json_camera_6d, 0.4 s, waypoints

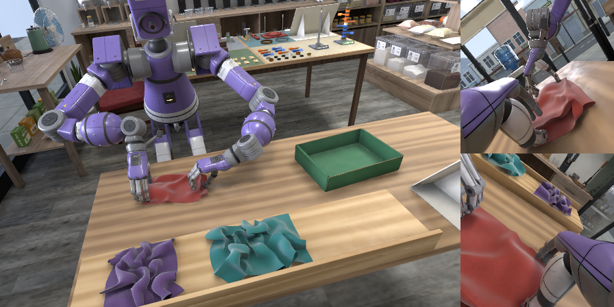R -290 126 986, 7 82 57, 10 56 -82, 80, tips 15 -1 125, 21 95 126, 4 94 125, -13 90 122. L -107 105 980, -39 81 44, 89 22 39, 25, tips 15 -27 125, 21 -67 125, 4 -67 125, -12 -68 122. Base. Camera 658, -7 -82 -57
{"right": {"position": [-0.290, 0.126, 0.986], "rotation": [0.992, -0.118, 0.042, 0.101, 0.560, -0.823], "gripper": 0.080, "thumb": [0.015, -0.001, 0.125], "index": [0.021, 0.095, 0.126], "middle": [0.004, 0.094, 0.125], "ring": [-0.013, 0.090, 0.122]}, "left": {"position": [-0.107, 0.105, 0.980], "rotation": [-0.219, -0.544, 0.810, 0.895, 0.218, 0.389], "gripper": 0.025, "thumb": [0.015, -0.027, 0.125], "index": [0.021, -0.067, 0.125], "middle": [0.004, -0.067, 0.125], "ring": [-0.012, -0.068, 0.122]}, "base": [0.000, 0.000, 0.000]}

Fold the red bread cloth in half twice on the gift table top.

{"right": {"position": [-0.291, 0.118, 0.979], "rotation": [0.992, -0.118, 0.042, 0.101, 0.560, -0.823], "gripper": 0.080, "thumb": [0.015, -0.001, 0.125], "index": [0.021, 0.094, 0.126], "middle": [0.004, 0.093, 0.125], "ring": [-0.013, 0.090, 0.122]}, "left": {"position": [-0.109, 0.101, 0.975], "rotation": [-0.219, -0.540, 0.813, 0.910, 0.188, 0.370], "gripper": 0.037, "thumb": [0.011, -0.017, 0.125], "index": [0.021, -0.069, 0.125], "middle": [0.004, -0.068, 0.125], "ring": [-0.012, -0.069, 0.122]}, "base": [0.000, 0.000, 0.000]}
